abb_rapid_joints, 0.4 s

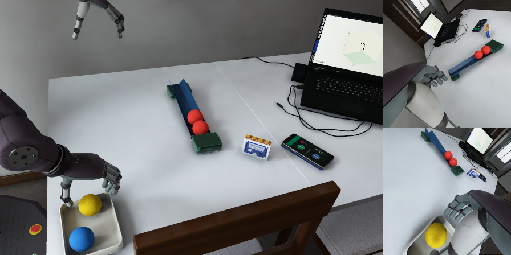R joints 6 15 -11 140 -37 -11 -3, 471 -297 70, -2 0 -100, 94 34 -2, 76, tips 15 -3 140, 21 87 141, 4 87 140, -12 88 136, -27 90 121. L joints 4 7 21 128 -69 30 67, 561 154 270, 0 0 -100, -100 0 0, 114, tips 15 24 137, 21 -109 141, 4 -109 141, -13 -110 136, -28 -111 118. Torso joints 480. Camera 511 -833 689, 28 72 -63, 95 -32 6
T_ROB_R: MoveAbsJ [5.6,15.3,-11.3,140.1,-37.0,-11.2,-3.2], vmax, fine, tool0;
T_ROB_R: g_MoveTo 75.5;
T_ROB_R: Set_thumb [14.7,-3.3,139.7];
T_ROB_R: Set_index [21.0,87.3,140.6];
T_ROB_R: Set_middle [4.1,87.2,140.4];
T_ROB_R: Set_ring [-12.5,87.8,136.0];
T_ROB_R: Set_little [-27.4,90.1,120.6];
T_ROB_L: MoveAbsJ [3.5,7.0,20.8,127.6,-69.1,30.3,67.0], vmax, fine, tool0;
T_ROB_L: g_MoveTo 114.2;
T_ROB_L: Set_thumb [15.0,24.4,137.4];
T_ROB_L: Set_index [21.1,-109.2,140.6];
T_ROB_L: Set_middle [4.0,-109.3,140.5];
T_ROB_L: Set_ring [-12.5,-110.0,135.9];
T_ROB_L: Set_little [-28.1,-111.1,118.1];
Set_torso [480.5];

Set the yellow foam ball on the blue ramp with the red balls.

T_ROB_R: MoveAbsJ [4.1,20.1,-14.1,139.4,-33.4,-15.6,-7.1], vmax, fine, tool0;
T_ROB_R: g_MoveTo 75.4;
T_ROB_R: Set_thumb [14.9,-2.9,139.7];
T_ROB_R: Set_index [21.0,87.3,141.2];
T_ROB_R: Set_middle [4.0,87.0,141.0];
T_ROB_R: Set_ring [-12.5,88.2,136.0];
T_ROB_R: Set_little [-27.5,90.0,120.7];
T_ROB_L: MoveAbsJ [3.5,6.9,20.8,127.6,-69.1,30.3,67.0], vmax, fine, tool0;
